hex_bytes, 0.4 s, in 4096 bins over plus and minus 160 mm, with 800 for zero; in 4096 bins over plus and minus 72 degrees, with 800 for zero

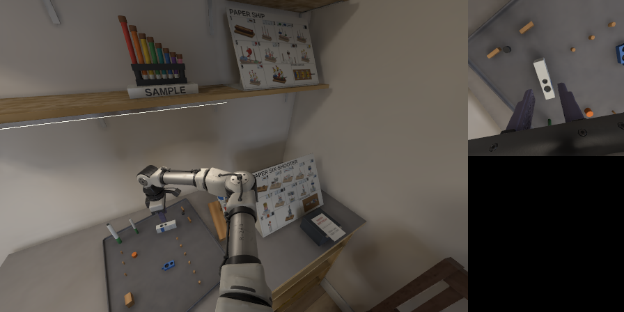R -315 593 460, 1 100 0, 32 -1 -95, 37. Base. Head 0 31. Camera 698, 0 52 85, 100 0 0

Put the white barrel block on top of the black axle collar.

79580893880A8027B5AAB800800800800800
